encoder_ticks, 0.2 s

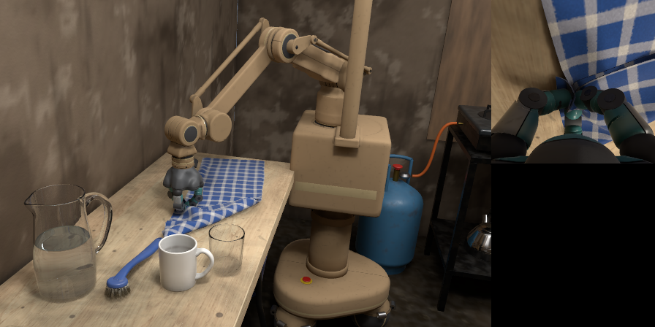R joints -58 70 127 0 90 -94, 405 603 21, -1 0 -100, -88 47 0, 5, tips 0 -14 114, 11 6 112, -10 6 112. Torso joints 64. Camera -14 1713 592, 20 -91 -35, -97 -23 4
1387,2849,3496,2051,3074,981,5,0,-14,114,11,6,112,-10,6,112,64

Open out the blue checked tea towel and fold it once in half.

1386,2847,3498,2051,3074,983,0,0,-13,114,9,5,112,-9,5,112,64
